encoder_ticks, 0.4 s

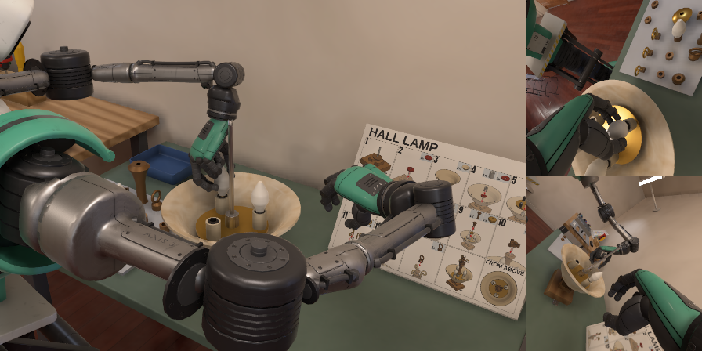R joints 83 83 -82 86 160 -70 -108, 490 -340 993, 35 47 -81, 0 86 50, 28, tips 15 25 124, 24 68 125, 6 69 125, -10 40 66, -21 39 60. L joints 92 11 -83 68 98 -101 -141, 512 -14 922, 30 -22 -93, 90 -25 35, 30, tips 17 -23 125, 24 -69 125, 6 -67 124, -10 -43 56, -22 -42 51. Torso joints 236. Base. Camera -201 -813 1504, 64 61 -47, 69 -72 1
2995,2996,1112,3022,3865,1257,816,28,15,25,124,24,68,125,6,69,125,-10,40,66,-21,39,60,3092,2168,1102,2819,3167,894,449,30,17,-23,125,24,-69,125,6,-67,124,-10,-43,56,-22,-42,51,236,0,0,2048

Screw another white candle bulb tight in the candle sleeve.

2994,2996,1112,3022,3865,1257,816,28,15,25,124,24,67,125,6,69,125,-10,40,66,-21,39,60,3120,2205,1046,2982,3026,924,297,16,15,-37,122,23,-62,124,7,-63,124,-10,-42,56,-22,-42,51,236,0,0,2048
